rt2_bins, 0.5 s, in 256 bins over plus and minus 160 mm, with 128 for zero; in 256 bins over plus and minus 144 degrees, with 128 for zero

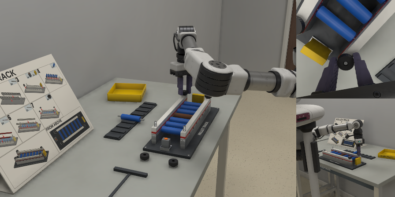R 612 -253 903, -1 0 -100, 89 46 -1, 28. Base. Camera 812 1077 1354, -4 -94 -34, -100 4 -1

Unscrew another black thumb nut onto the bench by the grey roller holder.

0 128 128 129 128 128 144 216 128 128 128
